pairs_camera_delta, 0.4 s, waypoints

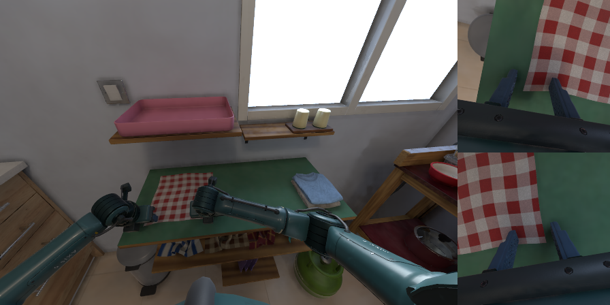R -74 232 596, -7 51 86, 99 -4 10, 51. L -301 246 575, -3 50 87, 99 -10 9, 50. Base. Head -8 35. Camera 547, 0 -82 -57

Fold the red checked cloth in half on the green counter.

R: position x=-17 y=+4 z=+1 rotation rx=-0.2 ry=-0.8 rz=+0.7 grip=-22 | L: position x=+17 y=+2 z=+4 rotation rx=-0.3 ry=+0.9 rz=-0.2 grip=-50 | base forward=+0 left=+0 turn_left=+0.0 | head pan=+0.2 tilt=-0.1
